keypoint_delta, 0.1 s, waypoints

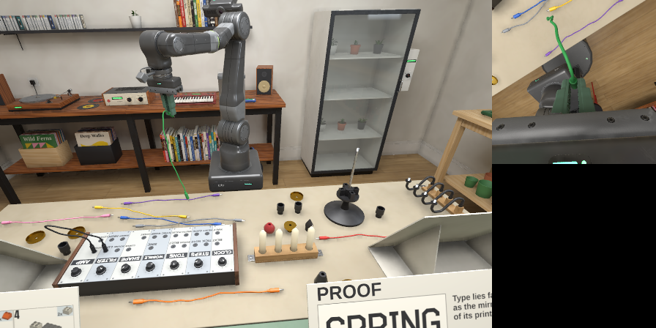R -277 280 896, 3 100 8, -93 0 37, 10. Base. Camera 668, -1 49 87, 100 2 0

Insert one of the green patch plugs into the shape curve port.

R494574456455499456482499461 B501500500
